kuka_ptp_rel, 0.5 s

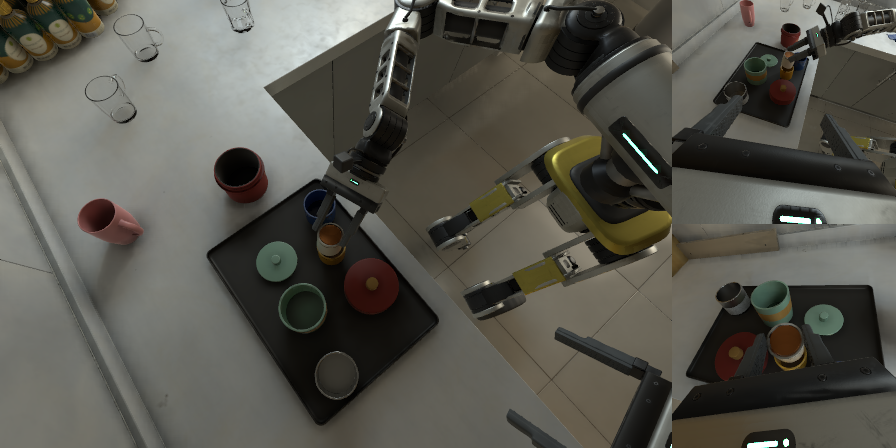R joints 77 52 -83 108 -129 37 36, 566 -116 921, 69 48 -54, 57 -82 0, 50. L joints 45 56 -7 117 -78 84 -19, 422 201 1078, 39 -74 -55, -90 -42 -7, 110. Torso joints 330. Camera 634 76 1505, -13 -33 -94, -92 39 -1

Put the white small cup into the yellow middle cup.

R: PTP_REL {A1 -2.52, A2 0.38, A3 0.08, A4 0.44, A5 -3.06, A6 -1.09, A7 1.29}
R: GRIP(39.2)
